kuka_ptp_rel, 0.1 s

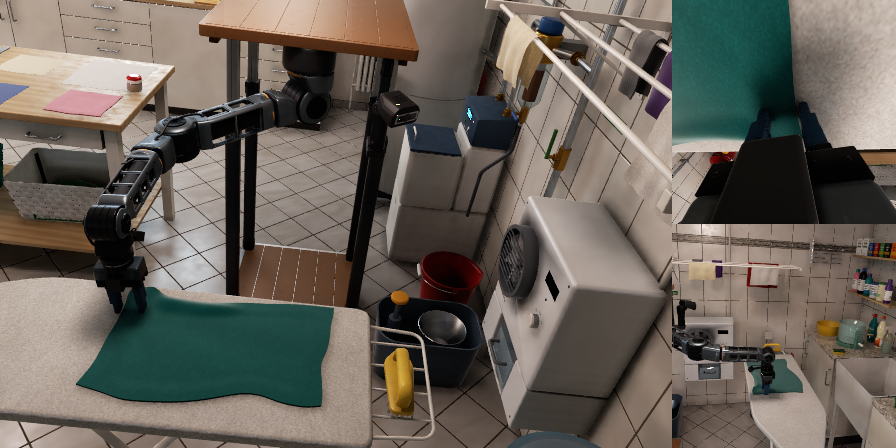R joints 54 84 -90 53 91 -87 -3, 929 -321 895, -1 10 -99, 4 -99 -10, 43. Torso joints 301. Camera 1822 78 1769, -83 3 -55, -4 99 11

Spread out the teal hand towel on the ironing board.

GRIP(42.1)
